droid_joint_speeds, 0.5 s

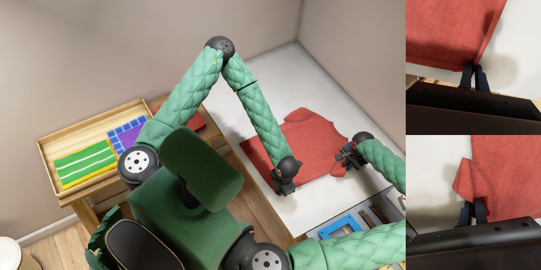R joints 91 39 -116 95 89 -59 -107, 806 -178 15, 3 9 -100, 28 96 9, 10. L joints 98 17 -126 122 -104 60 -93, 522 -31 14, 2 4 -100, -35 -94 -5, 9. Torso joints 702. Base. Camera -273 -394 1620, 41 41 -82, 67 -74 -4

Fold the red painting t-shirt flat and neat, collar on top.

[0.00, -0.01, 0.00, 0.00, 0.00, 0.00, 0.01, 0.94, 0.00, 0.02, -0.01, 0.01, -0.01, 0.00, -0.01, 0.94, 0.000, 0.000, 0.000, 0.000]
